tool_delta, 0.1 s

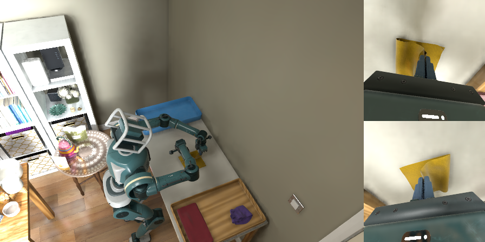R 94 1604 1096, 20 98 8, -42 1 91, 3. L 215 1604 1148, 3 100 -5, 42 -6 -91, 2. Base. Camera 2451, 3 73 68, 100 -4 0

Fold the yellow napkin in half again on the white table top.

R500487512501500499497 L503510512500501499498
